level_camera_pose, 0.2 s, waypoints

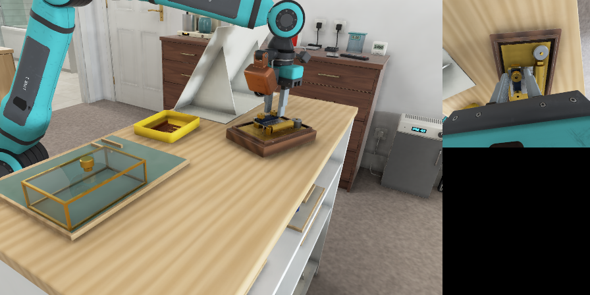R 154 261 807, 0 100 0, 73 0 -68, 31. Camera 334, 2 42 91, 100 -5 0
R538565452500600500573500432031

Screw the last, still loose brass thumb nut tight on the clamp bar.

R538565452500600500574500432036
